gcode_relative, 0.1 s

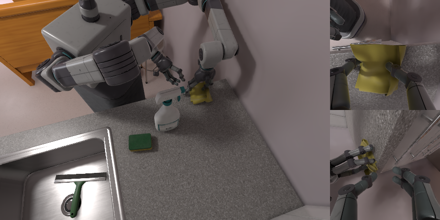R 474 83 924, 82 -4 -58, -57 3 -82, 32, tips 0 -25 145, 12 24 147, -12 24 146. L 596 83 930, 4 4 -100, 80 60 6, 63, tips 0 9 145, 12 -55 147, -12 -88 140. Camera 663 -423 1602, -23 41 -88, 88 47 -1

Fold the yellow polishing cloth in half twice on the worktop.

T1 G91 G1 X0.0 Y0.0 Z0.0 A0.0 B0.0 C0.0 S32.6
T2 G91 G1 X2.5 Y-2.2 Z-0.1 A0.0 B0.0 C0.0 S62.9
